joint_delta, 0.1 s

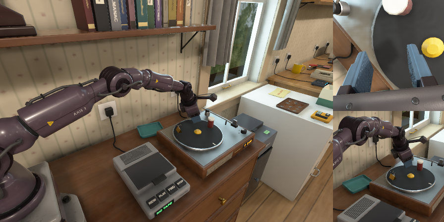R joints -5 70 3 44 -6 37 45, 661 67 133, 48 3 -88, -51 -81 -30, 52. Camera 125 -408 552, 53 69 -49, 79 -61 0

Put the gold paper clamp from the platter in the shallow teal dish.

R478422483625469493471500
